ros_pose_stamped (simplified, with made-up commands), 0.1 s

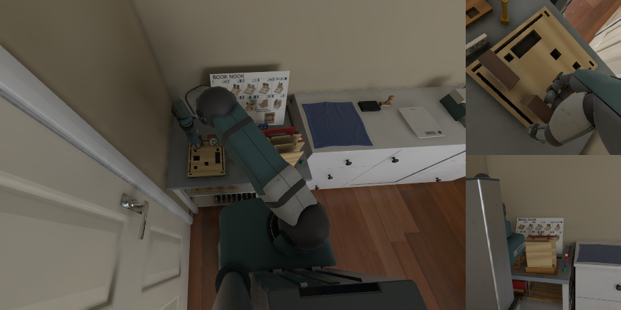R 562 329 854, 57 1 -82, -82 -6 -57, 26, tips 15 33 124, 23 73 100, 5 75 105. Base. Head -3 61. Camera 5 169 1651, 48 -3 -88, -6 -100 0
pose: {position: {x: 0.5622, y: 0.3294, z: 0.8536}, orientation: {x: -0.696, y: 0.654, z: -0.214, w: 0.206}}
gripper: {position: 0.0261}
thumb: {thumb_x: 0.0149, thumb_y: 0.0328, thumb_z: 0.1243}
index: {index_x: 0.0232, index_y: 0.0731, index_z: 0.1001}
middle: {middle_x: 0.0046, middle_y: 0.0748, middle_z: 0.1046}
base: {forward: 0.0000, left: 0.0000, turn_left: 0.000}
head: {pan: -0.059, tilt: 1.072}

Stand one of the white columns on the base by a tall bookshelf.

pose: {position: {x: 0.5585, y: 0.3299, z: 0.8589}, orientation: {x: -0.696, y: 0.654, z: -0.214, w: 0.206}}
gripper: {position: 0.0265}
thumb: {thumb_x: 0.0147, thumb_y: 0.0329, thumb_z: 0.1243}
index: {index_x: 0.0232, index_y: 0.0737, index_z: 0.1001}
middle: {middle_x: 0.0046, middle_y: 0.0754, middle_z: 0.1046}
head: {pan: -0.058, tilt: 1.072}
